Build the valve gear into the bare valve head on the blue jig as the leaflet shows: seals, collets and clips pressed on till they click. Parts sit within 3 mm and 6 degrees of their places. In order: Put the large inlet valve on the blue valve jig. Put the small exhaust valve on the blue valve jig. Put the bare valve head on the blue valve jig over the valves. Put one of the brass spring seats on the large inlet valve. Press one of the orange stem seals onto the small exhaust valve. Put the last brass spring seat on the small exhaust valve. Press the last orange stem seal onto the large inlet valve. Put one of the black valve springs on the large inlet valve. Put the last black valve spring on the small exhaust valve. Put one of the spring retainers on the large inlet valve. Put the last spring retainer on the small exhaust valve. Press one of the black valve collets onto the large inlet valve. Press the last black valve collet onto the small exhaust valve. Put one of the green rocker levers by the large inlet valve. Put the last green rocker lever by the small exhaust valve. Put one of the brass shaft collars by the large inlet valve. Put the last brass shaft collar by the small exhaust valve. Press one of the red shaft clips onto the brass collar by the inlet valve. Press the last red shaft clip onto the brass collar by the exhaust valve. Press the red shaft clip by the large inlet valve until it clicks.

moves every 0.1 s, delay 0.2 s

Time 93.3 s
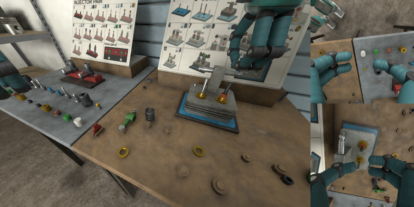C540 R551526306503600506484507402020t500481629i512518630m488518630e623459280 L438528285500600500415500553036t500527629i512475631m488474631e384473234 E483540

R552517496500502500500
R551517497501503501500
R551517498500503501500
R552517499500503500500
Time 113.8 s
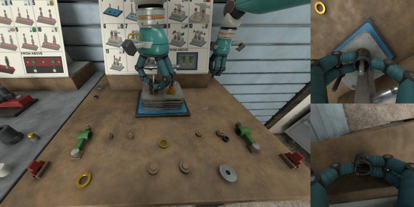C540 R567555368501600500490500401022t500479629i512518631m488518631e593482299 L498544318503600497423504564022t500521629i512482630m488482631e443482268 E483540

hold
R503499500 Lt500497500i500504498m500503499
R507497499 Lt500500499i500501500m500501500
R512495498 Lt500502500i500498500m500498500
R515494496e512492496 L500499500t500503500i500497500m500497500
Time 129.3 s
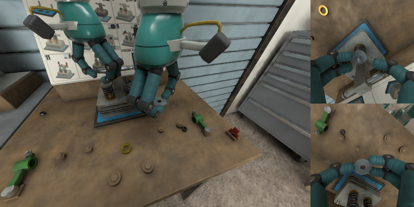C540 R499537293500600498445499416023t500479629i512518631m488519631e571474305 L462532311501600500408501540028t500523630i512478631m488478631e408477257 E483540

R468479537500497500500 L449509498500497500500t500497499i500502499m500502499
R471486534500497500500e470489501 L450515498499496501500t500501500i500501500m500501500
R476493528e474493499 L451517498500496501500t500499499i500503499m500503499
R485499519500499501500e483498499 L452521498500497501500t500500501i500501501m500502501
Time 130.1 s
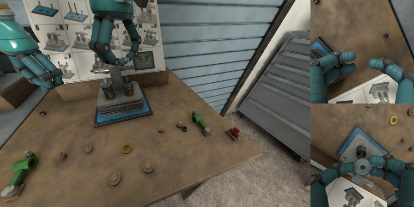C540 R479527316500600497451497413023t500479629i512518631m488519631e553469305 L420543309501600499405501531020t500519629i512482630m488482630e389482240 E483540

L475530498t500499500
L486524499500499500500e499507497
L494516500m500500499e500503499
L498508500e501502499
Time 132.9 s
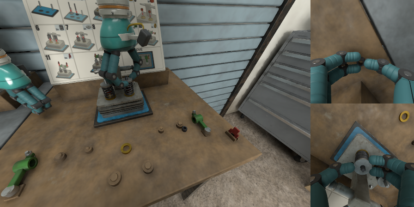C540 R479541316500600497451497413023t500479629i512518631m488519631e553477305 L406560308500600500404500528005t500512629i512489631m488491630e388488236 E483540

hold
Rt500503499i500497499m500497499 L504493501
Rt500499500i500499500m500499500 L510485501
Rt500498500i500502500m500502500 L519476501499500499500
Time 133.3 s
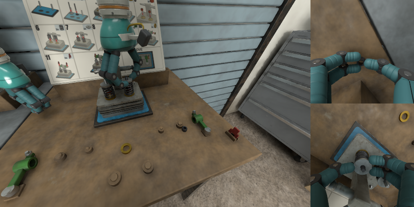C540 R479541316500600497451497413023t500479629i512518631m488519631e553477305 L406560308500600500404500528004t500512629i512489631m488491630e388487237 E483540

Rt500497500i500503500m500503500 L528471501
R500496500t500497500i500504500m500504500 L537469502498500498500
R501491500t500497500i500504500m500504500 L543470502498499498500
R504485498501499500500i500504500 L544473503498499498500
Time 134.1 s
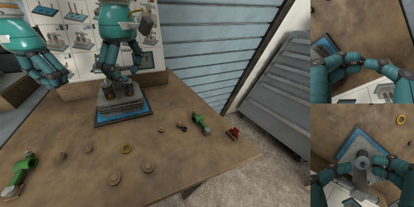C540 R483535314500600498452498412028t500477630i512522631m488522631e559473306 L435537310504600496404505527004t500512629i512490631m488491630e397479248 E483540

R544516476500496500500t500502499i500497499m500497499 L550482502498500498500
R545520476501496500500t500498500i500500501m500499500e544505494 L545487502498500498500
R544523477501496499500t500501500i500498500m500498500e541504492 L537494502
R540526479500496499500t500501501i500499501m500499501 L525501502499500499500
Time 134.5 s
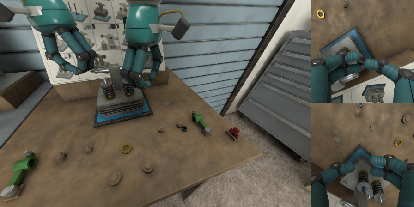C540 R500539305499600499456499410022t500480629i512519630m488519630e577475305 L456529311507600494404508527004t500512629i512490631m488491630e408476257 E483540

R535529481500496500500t500502500i500498500m500499500 L514503501
R528530485t500501500i500499500 L505503500
R521530488500498500500
R512524493
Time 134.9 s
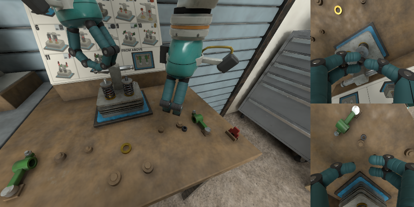C540 R516550296499600500462500408021t500481629i512518631m488518630e592480300 L466529311508599492404510526004t500512629i512490631m488491630e412477260 E483540

R506517497
R502509500
hold
hold
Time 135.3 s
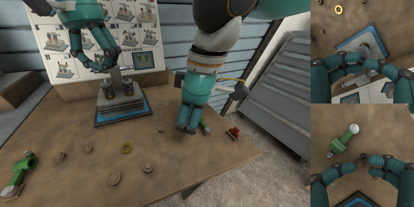C540 R521559294499600500463500407020t500481629i512518631m488518630e594483298 L466529311508599492404510527004t500512629i512490631m488491630e412477260 E483540

hold
R499504500500500499500 L500503500
R499508499 L500506500501500500500
R500512499 L500510500
R500514500t500503500i500496500m500496500 L500511500
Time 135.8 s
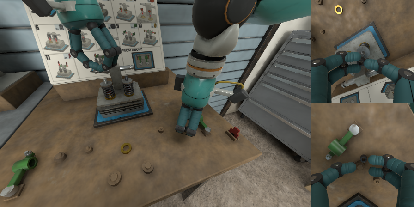C540 R521561294500600500463500407020t500481629i512518631m488518630e593485299 L466530311508599492404510526004t500512629i512490631m488491630e412478259 E483540

R500512500t500504500i500495500 L500512499
R500507500t500504500i500495500m500495500 L500510500t500495499i500507496
Rt500504500i500495500m500495500 L500508500501500500500
Ri500495500m500495500 L500507500
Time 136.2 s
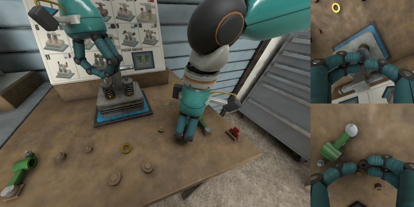C540 R521566294500600500463500407014t500484629i512515631m488515630e593487298 L466535311508599493404510527004t500512629i512490631m488491630e412480259 E483540

Rt500503500i500495500m500495500 L500507500
Rt500504500i500495500m500495500 L500507500
Rt500499500i500498500m500500501 L500505500
Rt500501499i500499499m500499499 L500503500
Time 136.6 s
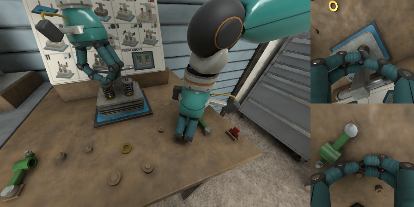C540 R521566293500600500463500407007t500486630i512509631m488510631e593487298 L466538311508599494404509527004t500512630i512490630m488491630e412482259 E483540

R500498500t500504496i500497497m500497497
R499494500t500507496i500496497m500495497
R499489501t500506497
R500487500t500504499i500498499m500496498
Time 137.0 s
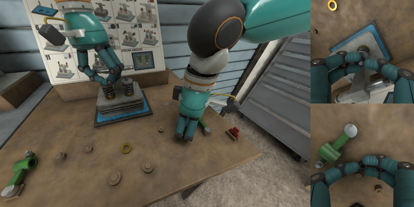C540 R521566293500600500463500407005t500487629i512508630m488510630e593487298 L466538311508600494404509527004t500511629i512490630m488491630e412482259 E483540

R500488500
R500492501
R500496501m500495497
hold
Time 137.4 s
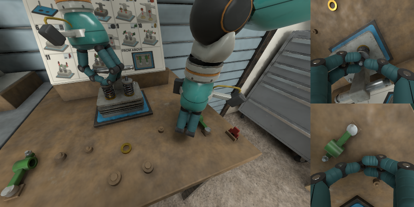C540 R521561293500600500463500407004t500487629i512508630m488510631e593484299 L466538311508600494404509527004t500511629i512490630m488491630e412482259 E483540

hold
hold
L500501500t500498499i500503498m500503499
L500500500t500500499i500501500m500501500
Lt500502500i500498500m500498500
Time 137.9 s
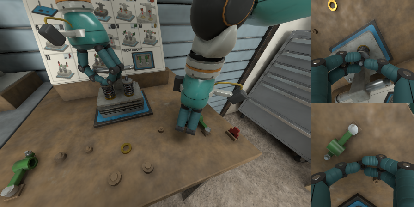C540 R521560293500600500463500407004t500487629i512508630m488510631e594484299 L466538311508600494404509527004t500511629i512490630m488491630e412482259 E483540

R500498500 L500499500t500503500i500497500m500497500
R497492502500501500500 L500495500t500504501i500496500m500496500
R493485504500502500500 L499491499t500499500i500500499m500500499
R485476508500503501500 L496487495500503500500t500507500i500493500m500491500
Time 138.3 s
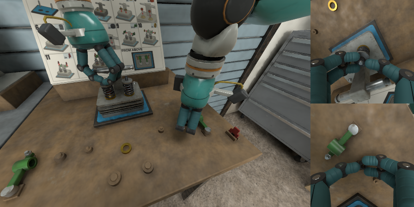C540 R521559294500600500462500407004t500487629i512508630m488510631e593483299 L466537311508599494404509527010t500515629i512487631m488488630e412482259 E483540

R478469512499505501500 L492485489500505500500t500515500i500485500m500483500
R470466516499506502500 L487488483501508500500t500520505i500477508m500476508
R465466518499507502500 L483495477501511500500t500520512i500474516m500474516
R461468521498508502500 L481501473501514500500t500521515i500481513m500481513
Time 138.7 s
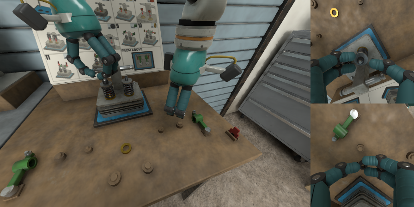C540 R511546299498600500456499410004t500487629i512508630m488510631e587478302 L462532307507600494406509534036t500527631i512474633m488474632e407479256 E483540

R460471522498508502500 L480503473502515500500e473498480
R459473522499508502500 L479504472502516501500i500494502m500494502
R459476522499507502500 L479505472501518501500t500503501
R463483521499506502500i500499500m500494496 L480507472501519501500m500497501
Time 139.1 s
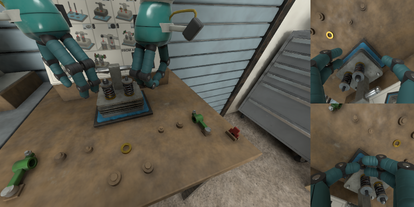C540 R494533308495600497446495416004t500487629i512508630m488510631e571473306 L454532295505600496416507554077t500548646i512454646m488454645e396479247 E483540

R469492517499505502500e470493500 L480509473502518501500t500501500
R478498512500503501500e479496499 L480509472502518501500t500501500
R488502507 L480509472501519501500
R496504503 L481512473500518501500
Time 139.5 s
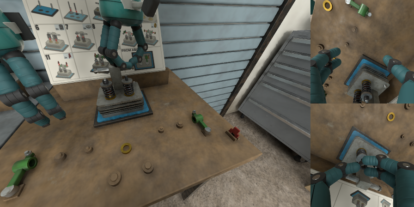C540 R480529315493600496440493420004t500488629i512508630m488510631e558471306 L445536283503600498434503575081t500550646i512452646m488451646e386479236 E483540

L481513474501517501500
L482515475501516501500
L484517478501514501500
L487520482500511501500
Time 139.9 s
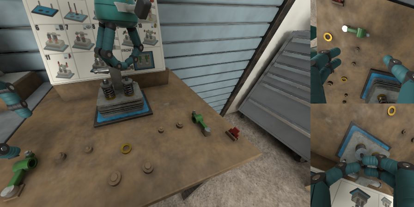C540 R479530316493600496440493420004t500488629i512508630m488510631e557472306 L437542271501600499456501590081t500550646i512452646m488451646e379479224 E483540

L490522486500509501500
L494519492500506501500
L497513497500503500500
L499507499
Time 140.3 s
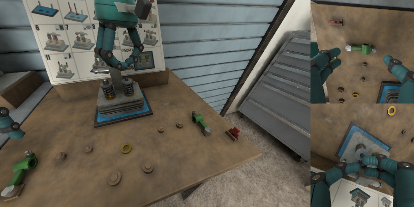C540 R479530316493600497440493420004t500488629i512508630m488510631e557472306 L433551265500600499469500595081t500550646i512452646m488451646e376481218 E483540

hold
hold
hold
R500503500 L501502500
R500506500499500500500 L502505500501499500500
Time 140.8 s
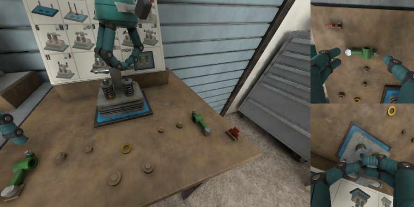C540 R479530316493600497440493420004t500488629i512508630m488510631e557472306 L433552265500600499469501595081t500550646i512452646m488451646e376482217 E483540

R499510500498500500500 L503510499
R499512500498500500500 L503514499
R500512500 L501515500
R500511500499500500500 L500514500t500496500i500505500m500505500
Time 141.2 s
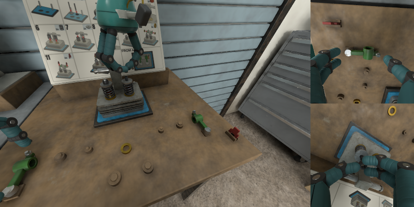C540 R479533316493600494440492421004t500488629i512508630m488510631e557474306 L434556264500600500468500595081t500550646i512452646m488451646e377485218 E483540

R500509500 L500510500t500495499i500505499
R500508500 L500505500i500506498m500505499
R500507500 L500502500t500502500i500507494m500505496
R500506500 Li500505493m500506493
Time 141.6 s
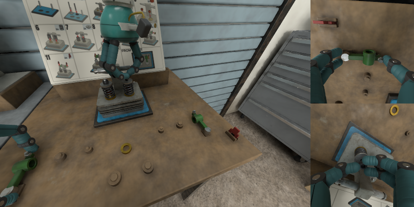C540 R479537316493600494440491421004t500488629i512508630m488510631e556476305 L434560265500600500468500595073t500546645i512456645m488455646e377487218 E483540

R500505500 Lt500501500i500499500m500503497
R500504500t500503499i500499501m500493495 Lt500494500i500500503m500501502
Rt500504499 Lt500488500i500503503m500502504
Rt500504498i500498500m500492494 L500499500t500488499i500508500m500507502
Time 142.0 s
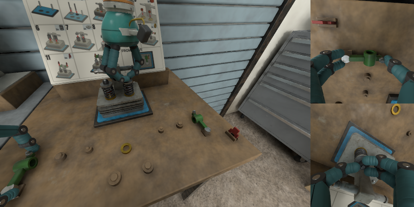C540 R479539316493600494440491421004t500487629i512508630m488510630e556477305 L434560265500600500468500595072t500548645i512458643m488459642e377487218 E483540

Rt500505498 L500497500i500509499m500509500
L500494500t500490500i500510497m500510497
Rm500492495 L500489501t500490500
L500486501
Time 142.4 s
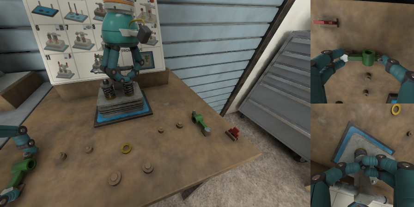C540 R479539316493600494440491421004t500487629i512508630m488510630e556477305 L434559264500600500468500595067t500545645i512460643m488460644e377487218 E483540

L500488501t500488499i500507498m500507498
L500491500
hold
hold
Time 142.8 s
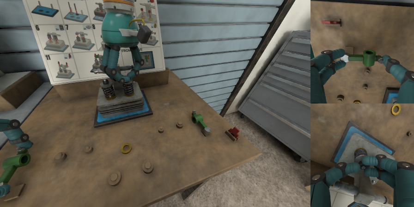C540 R479539316493600494440491421004t500487629i512508630m488510630e556477305 L434554264500600500468500595067t500545646i512461642m488461643e377484218 E483540

hold
R500501500t500502499i500499500m500496497 L500493505
R500500500t500501500i500499500m500499500 L501485511
Rt500498500i500502500m500502500 L502477521
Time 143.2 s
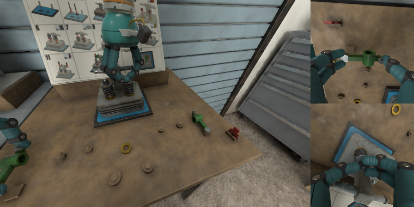C540 R479539316493600494440491421004t500487629i512508630m488510630e556477305 L434553265500600500468500595067t500545645i512460642m488461643e377483218 E483540

R500499500t500497500i500503500m500503500 L504473529499500499500
R500496500t500496500i500505500m500504500 L507473539
R501492500t500501500i500501500m500500499 L508476546499500499500
R506487498500498500500t500493500i500510500m500508500 L510479550
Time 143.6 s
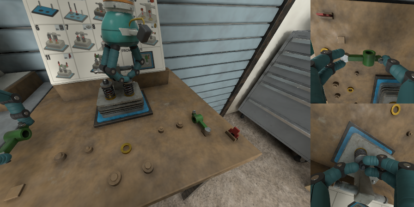C540 R479538316493600494440491421010t500484629i512510630m488512630e556477305 L435543277501600500468501595067t500545645i512460642m488461643e380480227 E483540

R513484495501495500500t500485501i500517500m500516500 L512481551500500499500
R521488493501492500500t500480506i500525508m500524508 L515484550500500499500
R527495491501489499500t500479513i500527516m500526516 L518486548500500499500
R531501489501487499500t500480514i500520513 L522490541500500499500
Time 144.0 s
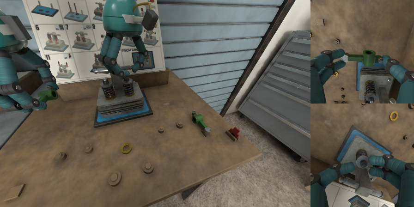C540 R486532314494600495447492415045t500468633i512530635m488531635e562474306 L441534302503600498469503595067t500545645i512460642m488461643e391478243 E483540

R532503488502485500500i500510507m500510507e531496498 L523493533
R533504488502484500500i500506502m500506502 L519496521
R533505488501483499500m500504501 L514498511
R532507488501482499500i500503501 L507499504
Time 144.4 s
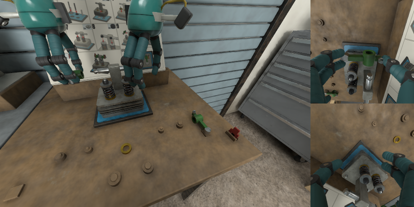C540 R498533309495600497465495407077t500452645i512546646m488546646e575472305 L449531314504600498469503595067t500545645i512460642m488461643e404476254 E483540

R532508489502481499500t500499500 L502500501
R532509489502482499500
R532510489501482499500
R532512489501483499500t500499500
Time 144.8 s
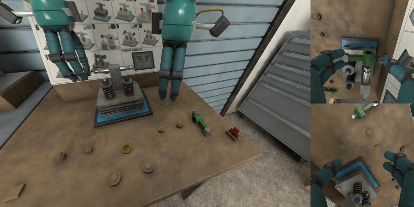C540 R512537305497600498491498400081t500451645i512549646m488549646e589473302 L451531315503600498468503595067t500545645i512460642m488461643e405476255 E483540

R531513489501483498500
R529514490501485498500
R525516492501487499500
R521520493500489499500
